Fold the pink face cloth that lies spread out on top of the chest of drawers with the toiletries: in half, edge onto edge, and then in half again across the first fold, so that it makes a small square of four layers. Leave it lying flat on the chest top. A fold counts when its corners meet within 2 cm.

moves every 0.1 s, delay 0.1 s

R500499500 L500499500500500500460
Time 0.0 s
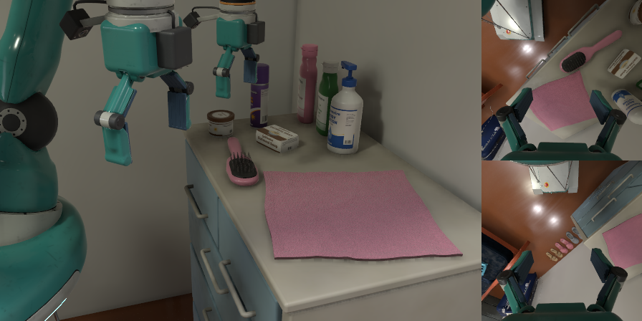C525 R477552371500600500546500589096e408501351 L500566468500600500546500589096e429495469

R496499496 L507502500500499499460
R490499490 L519507500500498498460
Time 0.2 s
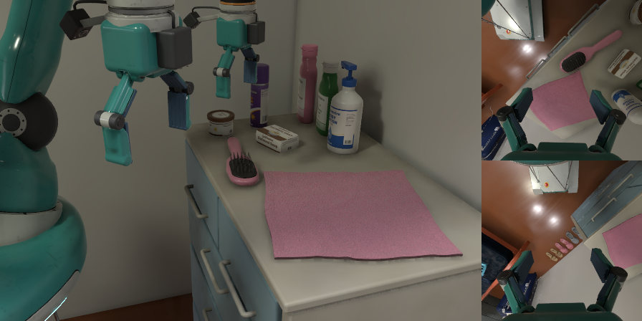C525 R477552370500600500546500589096e408501351 L501566468500600500546500589093e430495469

R485499483 L531512500499496497460
R481498478 L541516500499495495461
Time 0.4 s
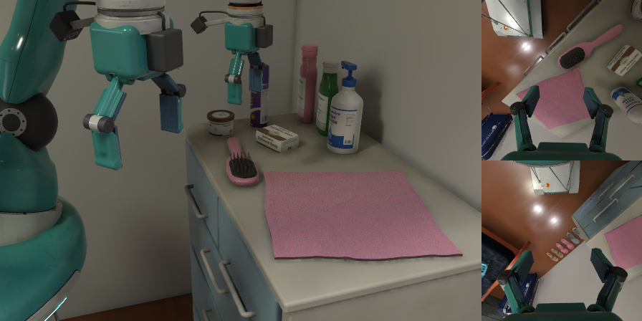C525 R474552368500600500546500589096e406500349 L506568468502600500544499590070e433496469

R482498479 L546518500499494494500
R486498485 L547518501499494494500
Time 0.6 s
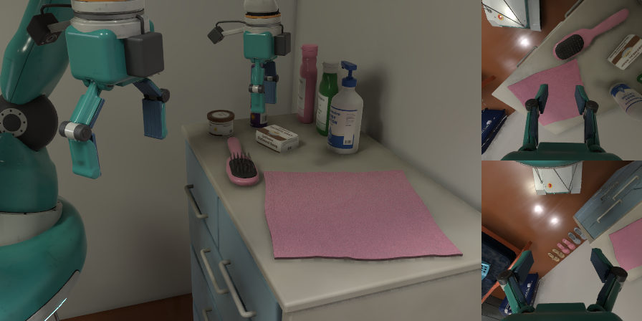C525 R470552363500600500546500589096e401498346 L516573468506600499541499591041e440498468

R492499492 L548518502498494494500
R497499497 L548519503498493493500
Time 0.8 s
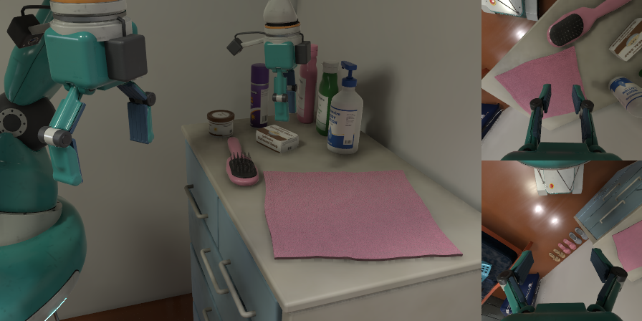C525 R467552360500600500546500589096e397496343 L526577468509600498536498593038e448502468

L548519503499493493500
L547518503499493492500
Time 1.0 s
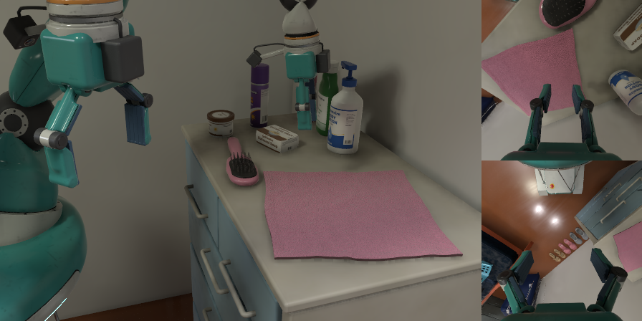C525 R467552360500600500546500589096e397496343 L537581468514599497531498595038e456507468

L547518504499492492500
L547518506498492492500
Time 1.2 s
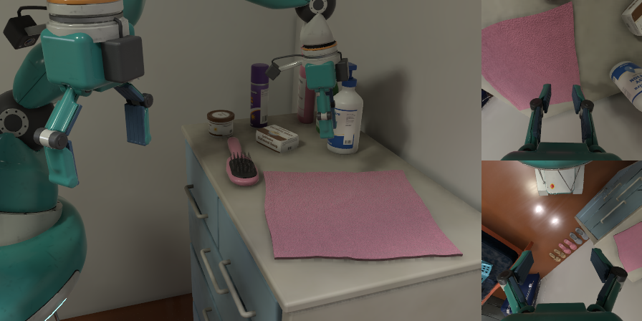C525 R467552359500600500546500589096e397496343 L547585469519598497526497597038e464512467

L547518507498492492500
L547518508499491491500
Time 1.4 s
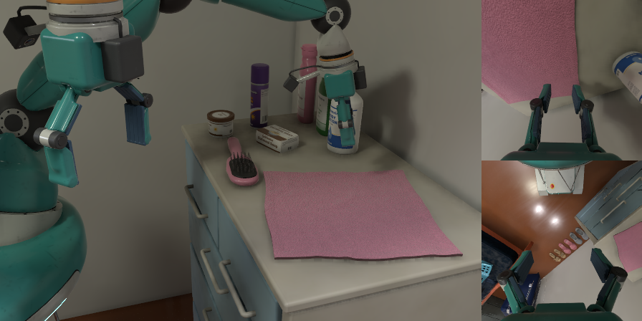C525 R467552360500600500546500589096e397496343 L557590470524597497520498598038e471519467

L547518510498490490500
L547518512498490490500
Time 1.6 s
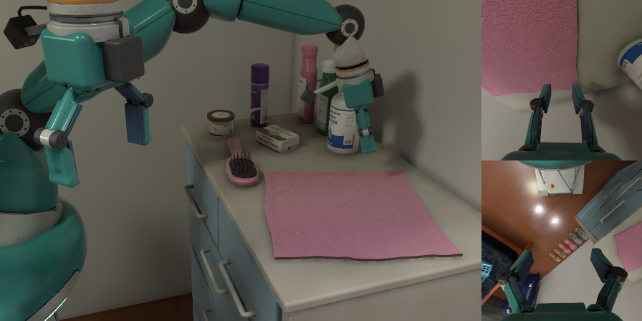C525 R467552359500600500546500589096e397496343 L570595472532595498511498599038e480533465

L540515512498491491500
L529511509499493492500
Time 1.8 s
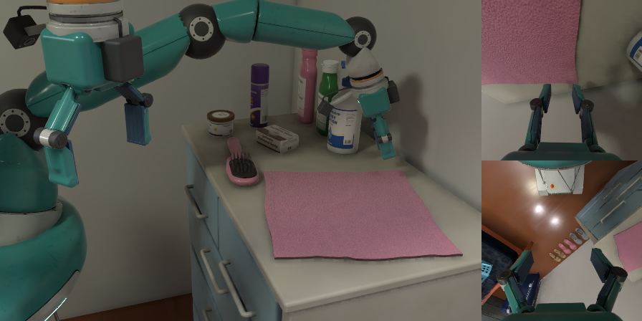C525 R467552360500600500546500589096e397496343 L577598474536593499506499600038e484539465

L517505506500495495500
hold
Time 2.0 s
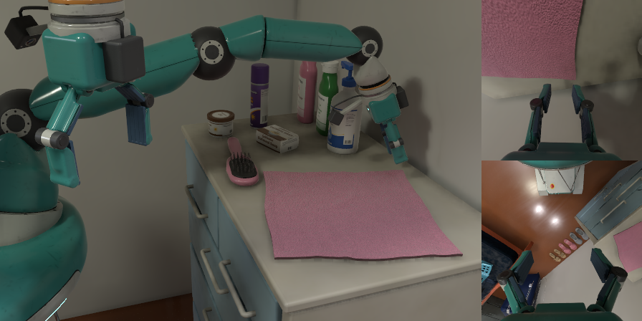C525 R467552360500600500546500589096e397496343 L583601475541591500501500600038e487548463

R499499500
L500498501500500499500
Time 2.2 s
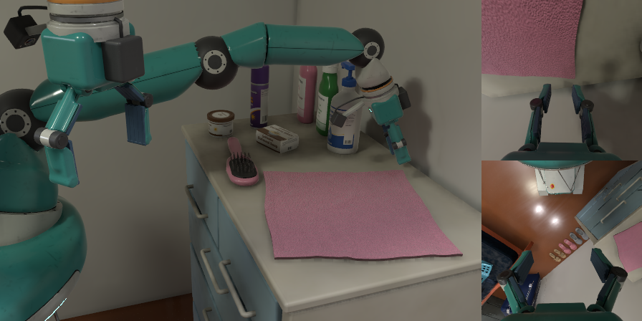C525 R467552360500600500546500589096e397496343 L583601476541591500500500600038e489552463

hold
hold
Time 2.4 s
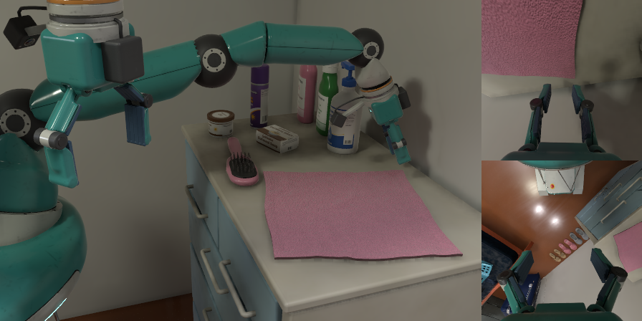C525 R467552359500600500546500589096e397496343 L584601476542591500500500600038e489551463

hold
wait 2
R499497500 L499497500
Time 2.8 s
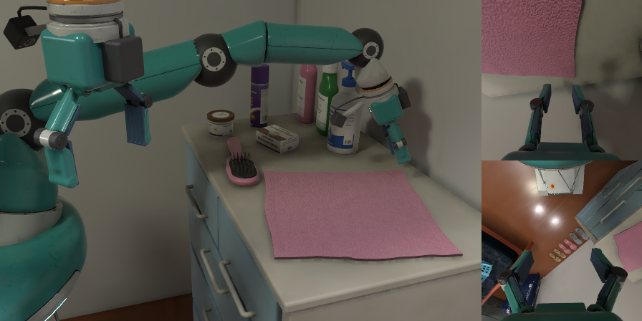C525 R467552359500600500546500589096e397496343 L584601476542591500500500600038e488551463

hold
R499498501
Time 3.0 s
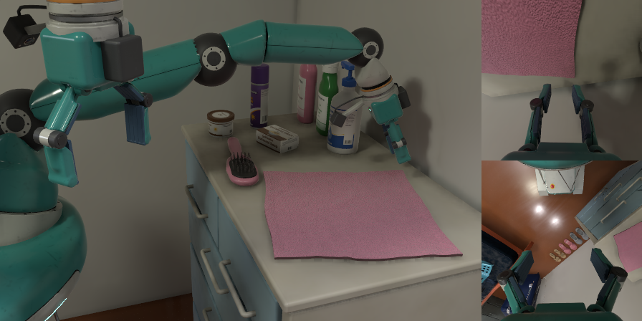C525 R467552359500600500546500589096e397496343 L583600476542591500500500600038e488551463

hold
hold
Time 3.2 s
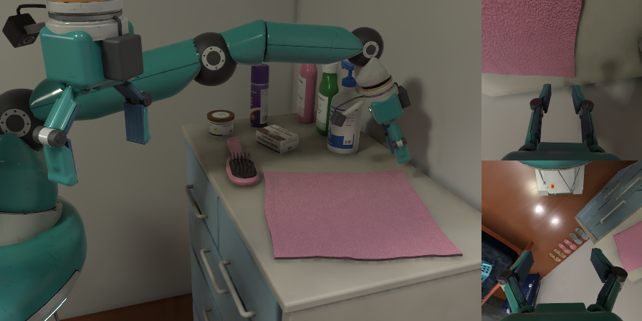C525 R467551360500600500546500589096e397496343 L583600476542591500500500600038e488550463

L502506502
L505514504e509535495
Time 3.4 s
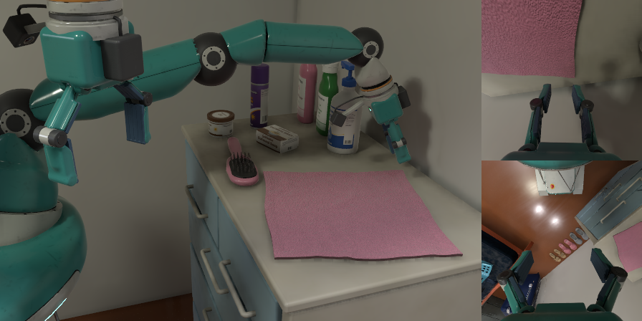C525 R467551360500600500546500589096e397496343 L584601476542591500500500600038e488550463

L505520504e510547494
R500499500 L504523503e504528499
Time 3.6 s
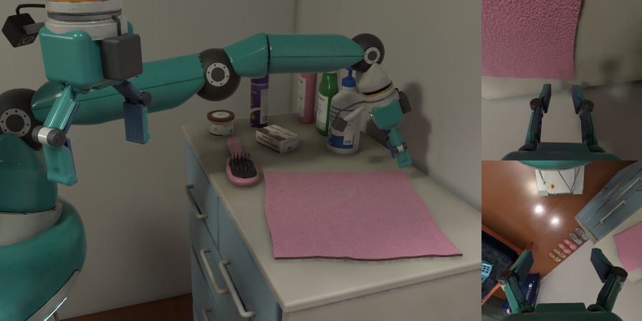C525 R467551360500600500546500589096e397496343 L585605477542591500500500600038e490557462

L502521502e500509503
L500514501e500506500
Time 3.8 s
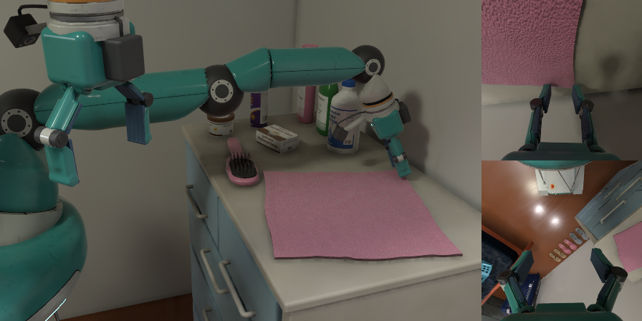C525 R467552360500600500546500589096e397496343 L586610477542591500500500600038e491564461

L500508501e500509499
hold
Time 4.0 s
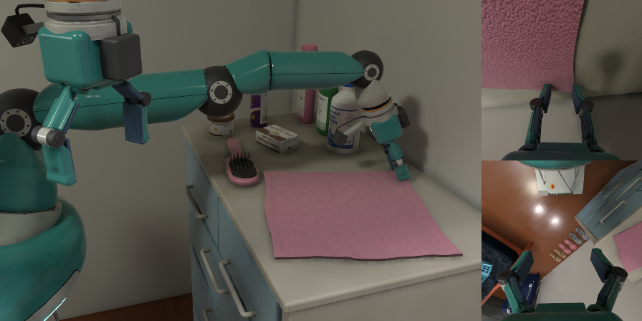C525 R466551359500600500546500589096e397496343 L586611477543590500500500600038e491565462

L500507501
hold
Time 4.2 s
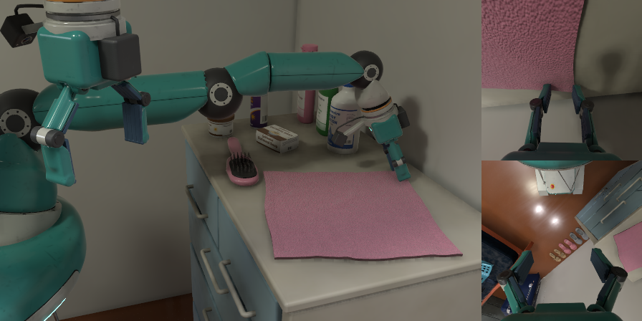C525 R466551359500600500546500589096e397496343 L586611477543590500500500600038e491566462

hold
L500504500500500501490
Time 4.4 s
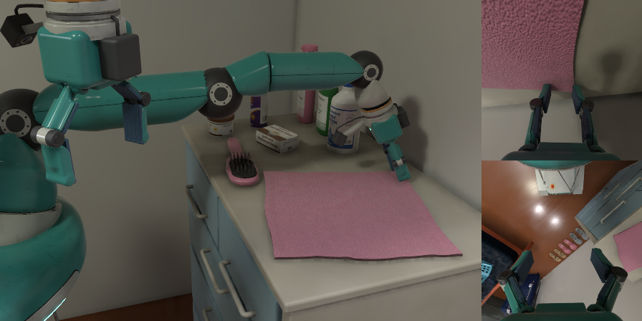C525 R466551359500600500546500589096e397496343 L586611478543590500500500600038e491566462

L500501500500500501490e498496501
L500501500500500501490e498495502
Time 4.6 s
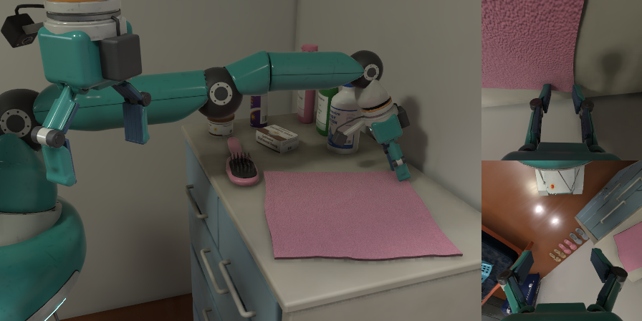C525 R466551359500600500546500589096e397496343 L586611477543590500500500600037e491566462

L500501500500500500490
L500502501500500500490
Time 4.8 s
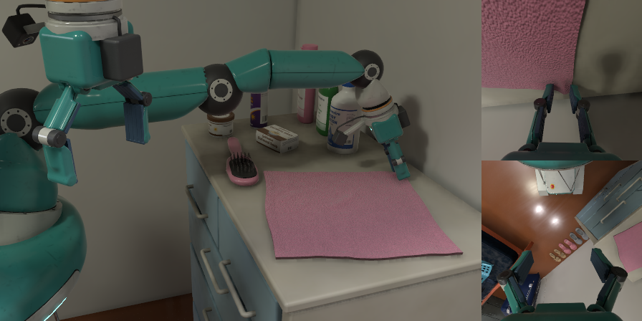C525 R467551359500600500546500589096e397496343 L586611477542591500500500600028e491564462

L499502501500500500490
L499502500500500501490
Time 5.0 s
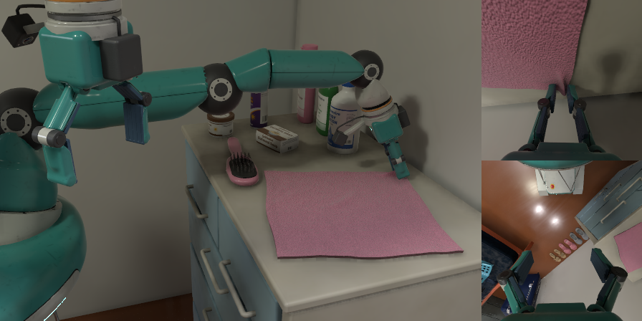C525 R467552359500600500546500589096e397496343 L586611477543590499500501600016e491563462

L499502500501500501492
L499501500501500500495
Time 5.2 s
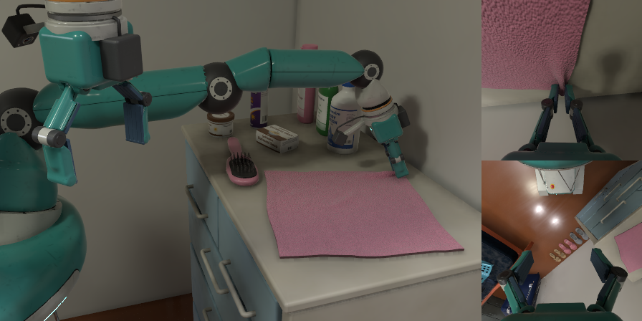C525 R467551359500600500546500589096e397496343 L586611477542591500500500600007e491564462

Le501502499
Re500501500
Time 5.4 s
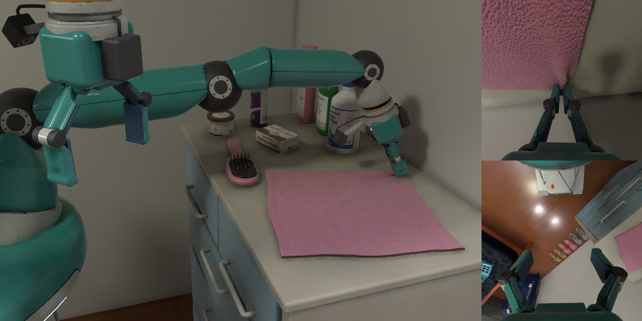C525 R467552359500600500546500589096e397497343 L586611477543590500500500600006e491563462

Le501504499
L500502501e504511497
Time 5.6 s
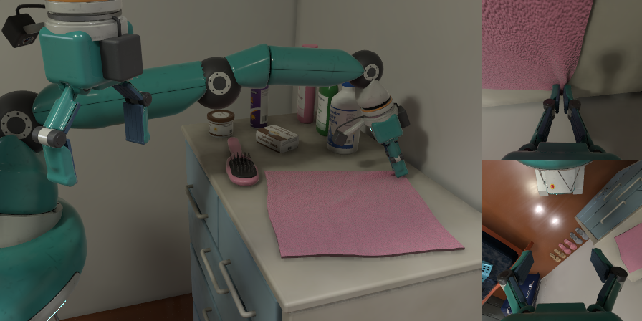C525 R467551360500600500546500589096e397497343 L586611477543590500500500600006e490561463

L500502501500500501490e503520497
hold
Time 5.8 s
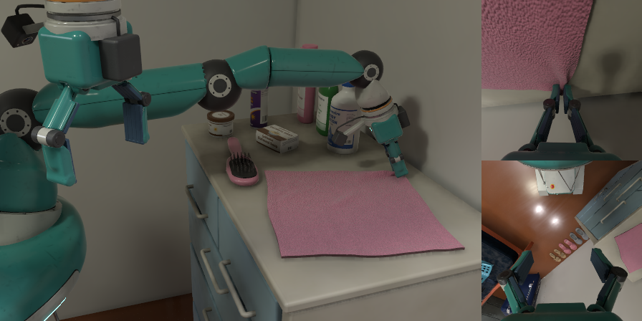C525 R466552359500600500546500589096e397496343 L586611477543590500500500600005e491562462

hold
L497493494e494472503
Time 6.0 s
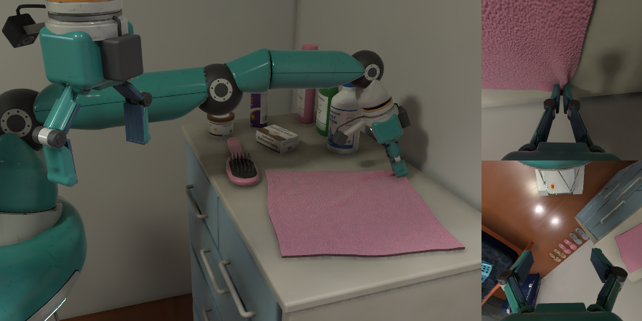C525 R467551359500600500546500589096e397496343 L586611477542591500500500600005e491564462

L492484487
L484471483
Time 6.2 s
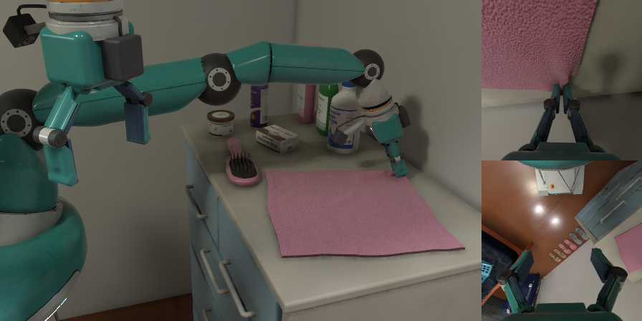C525 R467552360500600500546500589096e397496343 L585610476542591500500500600005e490559463

L478461483
L472458486
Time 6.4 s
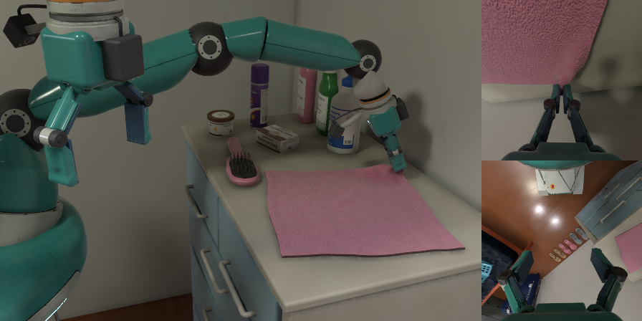C525 R467552359500600500546500589096e397496343 L581603472542591501500499600005e487546463

L469462490
L465467495
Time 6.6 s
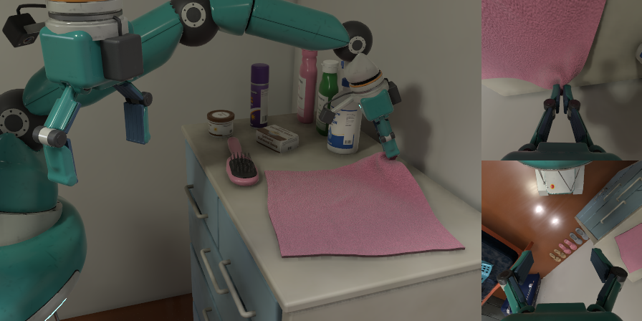C525 R467551360500600500546500589096e397496343 L575594469543590501500499600005e481533464

L460472499
L456481504
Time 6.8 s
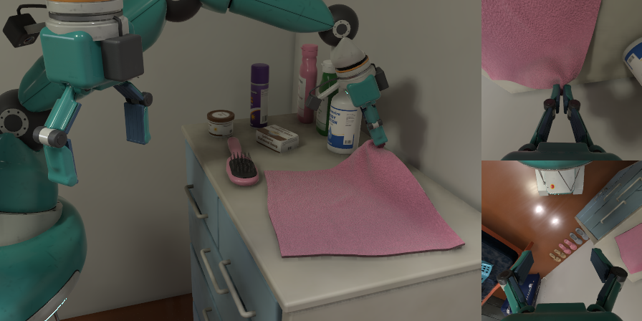C525 R467552359500600500546500589096e397496343 L567588469543590501500500600005e474523465

L455491509
L457506513
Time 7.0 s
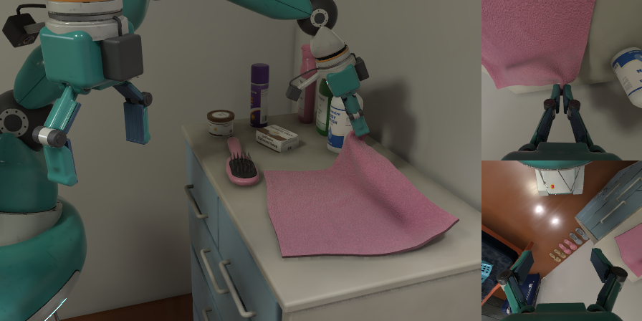C525 R467551359500600500546500589096e397496343 L557584470543590500500500600005e465514467

L459519515
L462527515
